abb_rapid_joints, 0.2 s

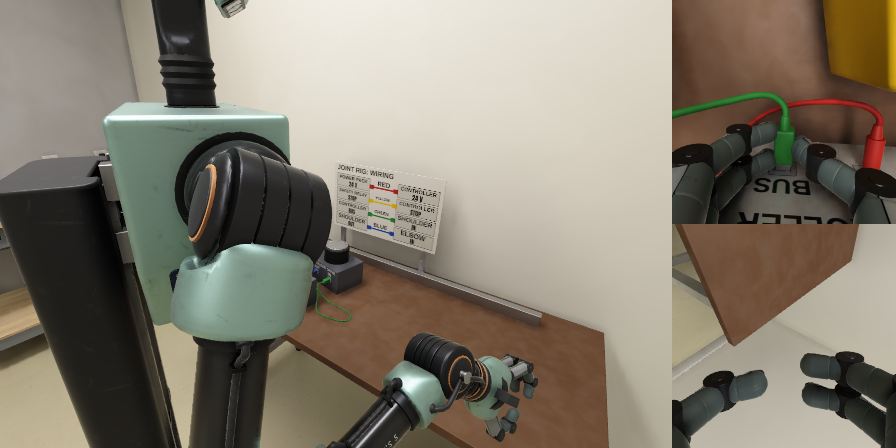R joints -22 16 130 -4 -57 2, 471 -308 237, 78 -14 -61, 62 26 74, 22, tips 0 -20 130, 12 19 131, -12 20 131. L joints 8 50 45 56 -71 -115, 356 665 59, 1 -3 -100, -19 98 -3, 9, tips 0 13 145, 12 -13 146, -12 -12 146. Torso joints 885. Base. Camera 0 -498 717, 45 81 -38, 88 -48 2
T_ROB_R: MoveAbsJ [-22.3,15.8,130.1,-4.3,-57.3,2.2], vmax, fine, tool0;
T_ROB_R: g_MoveTo 22.1;
T_ROB_R: Set_thumb [0.0,-20.0,129.8];
T_ROB_R: Set_index [11.5,18.9,130.8];
T_ROB_R: Set_middle [-11.5,19.5,130.9];
T_ROB_L: MoveAbsJ [8.4,50.4,45.3,56.2,-70.6,-114.8], vmax, fine, tool0;
T_ROB_L: g_MoveTo 8.6;
T_ROB_L: Set_thumb [0.0,13.2,145.1];
T_ROB_L: Set_index [11.5,-12.5,145.7];
T_ROB_L: Set_middle [-11.5,-12.4,145.6];
Set_torso [885.3];
Set_base [0.0,0.0,0.0];

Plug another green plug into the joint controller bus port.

T_ROB_R: MoveAbsJ [-22.2,15.7,130.1,-4.3,-57.4,2.1], vmax, fine, tool0;
T_ROB_R: Set_thumb [0.0,-20.3,129.0];
T_ROB_R: Set_index [11.5,19.0,130.1];
T_ROB_R: Set_middle [-11.5,19.2,130.7];
T_ROB_L: MoveAbsJ [8.0,50.5,45.6,56.5,-70.3,-114.8], vmax, fine, tool0;
T_ROB_L: g_MoveTo 0.0;
T_ROB_L: Set_thumb [0.0,6.2,142.1];
T_ROB_L: Set_index [11.5,-6.0,143.2];
T_ROB_L: Set_middle [-11.5,-5.9,143.1];
